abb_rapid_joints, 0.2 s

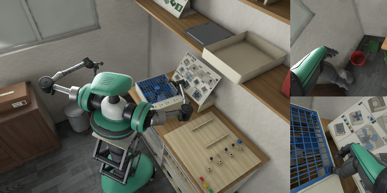R joints 76 51 -79 80 61 -51 32, 634 -275 918, 0 1 -100, 100 7 0, 27, tips 15 25 124, 24 67 125, 6 67 125, -10 40 66, -21 39 59. L joints 65 114 -48 136 78 -70 57, 364 405 1096, 0 0 -100, -91 -42 0, 96, tips 15 12 123, 21 -106 124, 4 -106 125, -13 -107 122, -28 -104 102. Torso joints 287. Base. Camera -663 -551 2271, 60 29 -74, 43 -90 -1
T_ROB_R: MoveAbsJ [76.0,51.1,-78.7,80.3,61.1,-51.3,31.6], vmax, fine, tool0;
T_ROB_R: g_MoveTo 26.9;
T_ROB_R: Set_thumb [14.6,25.0,124.1];
T_ROB_R: Set_index [23.6,66.9,125.2];
T_ROB_R: Set_middle [6.0,66.9,125.0];
T_ROB_R: Set_ring [-9.7,40.0,65.9];
T_ROB_R: Set_little [-21.2,39.4,59.2];
T_ROB_L: MoveAbsJ [65.1,113.6,-48.2,136.1,77.5,-69.6,57.4], vmax, fine, tool0;
T_ROB_L: g_MoveTo 96.0;
T_ROB_L: Set_thumb [15.1,12.0,123.1];
T_ROB_L: Set_index [21.1,-105.7,124.2];
T_ROB_L: Set_middle [4.0,-106.2,125.3];
T_ROB_L: Set_ring [-12.5,-106.9,121.5];
T_ROB_L: Set_little [-28.1,-104.4,102.2];
Set_torso [287.0];
Set_base [0.0,0.0,0.0];

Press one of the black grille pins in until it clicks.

T_ROB_R: MoveAbsJ [76.2,51.7,-78.4,81.1,61.2,-51.8,31.7], vmax, fine, tool0;
T_ROB_R: g_MoveTo 25.2;
T_ROB_R: Set_thumb [14.7,26.8,124.0];
T_ROB_R: Set_index [23.6,66.8,125.1];
T_ROB_R: Set_middle [6.0,67.0,125.0];
T_ROB_R: Set_ring [-9.8,39.9,65.8];
T_ROB_R: Set_little [-21.0,39.5,59.1];
T_ROB_L: MoveAbsJ [65.1,113.4,-48.0,136.1,77.5,-69.7,57.4], vmax, fine, tool0;
